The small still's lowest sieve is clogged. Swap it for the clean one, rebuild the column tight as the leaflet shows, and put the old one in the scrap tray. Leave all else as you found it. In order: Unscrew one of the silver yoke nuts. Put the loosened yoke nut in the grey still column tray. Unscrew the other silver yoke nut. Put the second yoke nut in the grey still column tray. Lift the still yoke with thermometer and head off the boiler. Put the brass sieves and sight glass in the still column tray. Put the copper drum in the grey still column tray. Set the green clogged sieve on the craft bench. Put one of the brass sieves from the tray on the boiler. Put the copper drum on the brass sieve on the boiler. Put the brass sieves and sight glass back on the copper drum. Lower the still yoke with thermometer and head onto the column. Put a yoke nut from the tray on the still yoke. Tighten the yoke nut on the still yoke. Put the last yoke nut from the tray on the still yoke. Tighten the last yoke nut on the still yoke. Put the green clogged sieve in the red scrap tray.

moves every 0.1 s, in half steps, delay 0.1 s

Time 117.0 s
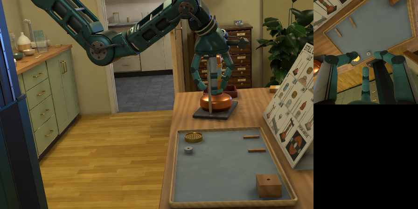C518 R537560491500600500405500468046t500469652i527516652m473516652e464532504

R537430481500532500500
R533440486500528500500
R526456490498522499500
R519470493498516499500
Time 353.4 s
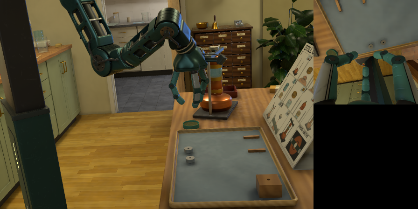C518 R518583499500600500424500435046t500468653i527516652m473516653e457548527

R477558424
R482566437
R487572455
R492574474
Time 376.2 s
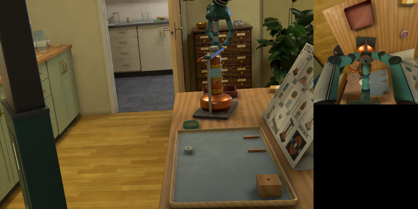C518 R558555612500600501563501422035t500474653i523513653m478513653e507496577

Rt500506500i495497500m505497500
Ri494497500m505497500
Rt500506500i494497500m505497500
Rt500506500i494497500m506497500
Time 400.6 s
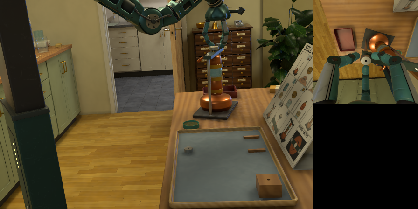C518 R558556612500600499452499412035t500474652i522513653m478513652e493523576

R503500499502392501500
R503500499502390501500
R500500500502388501500
R499498502502402501500
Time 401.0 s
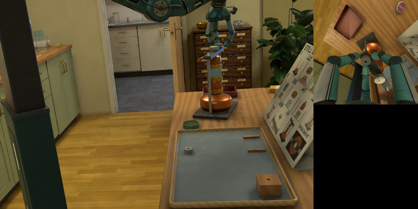C518 R558556612500600500528500404035t500474652i522513653m478513652e501510575

R499498502500424500500
R499498502500450500500
R498500499500476500500
hold
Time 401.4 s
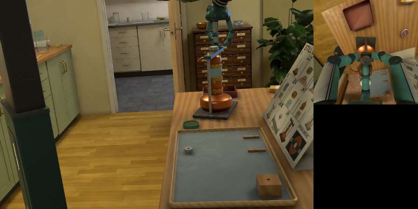C518 R558555612500600500563500422035t500474652i522513653m478513652e507496578

hold
hold
Rt500504500i495497500m504498500
hold
Rt500504500i495497500m504498500
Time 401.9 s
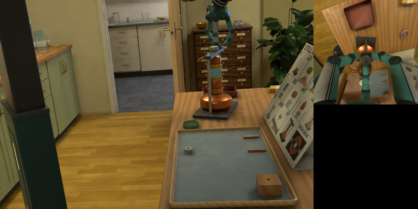C518 R558556612500600500563500422032t500476652i521512653m479512652e506496577

Rt500504500i495497500m504498500
Rt500504500i495497499m504498500
Rt500504500i499500499m504498500
Rt500504500i500500499m500500499
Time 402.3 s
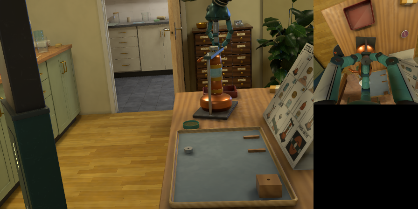C518 R558556612500600500563500422023t500481652i517510653m483510653e506496577

Rt500502499i494497498m504498498
Rt500506497i487493495m510494495
Rt500508496i485491493m513493494
R500498500500508500500
R500498500500522500500
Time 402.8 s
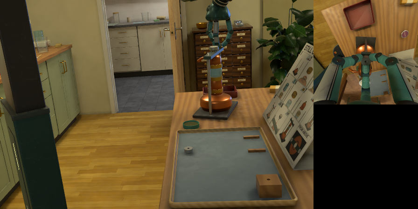C518 R558556612500600500560500420020t500482652i516509653m484509652e506497577

R500500500500540500500
R500500500500558500500
R500500500500570500500
R500498500500574500500
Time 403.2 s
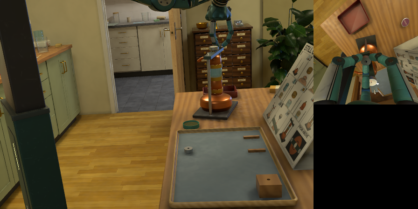C518 R558556612500600500528500404020t500482652i516509653m484509652e501510575

R500498500500574500500
R500500500501574498500
R498500499501572498500
R498500499500572500500
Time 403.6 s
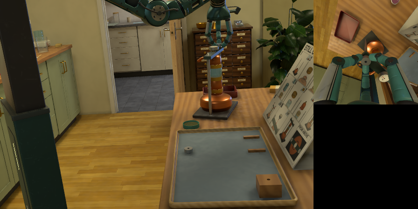C518 R558556612501600500475500403020t500482652i516509653m484509652e495520574

R499500502500574500500
R499500502500574500500t500509495i485492492m513493493
R498500499500566500500t500508496i486492493m513493494
R499500502500550500500i487493493m512494494
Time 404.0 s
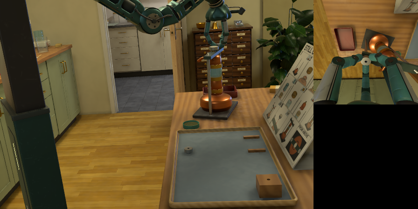C518 R558556612500600500428500431020t500482652i516509653m484509652e490525576

R499500502500532500500i486493493m512494494
R499500502500516500500m512493494
Rt500510496i484492492m514493493
Rt500508497i487493494m512494495
